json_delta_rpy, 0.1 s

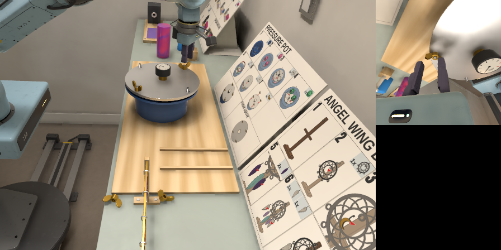R 656 118 161, 0 0 -100, -54 -84 0, 30. Base. Camera 565 -737 549, 11 79 -60, 99 -8 8

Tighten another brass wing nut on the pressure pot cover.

{"arm": {"rotation": {"roll": 0.0, "pitch": 0.0, "yaw": 10.8}}}
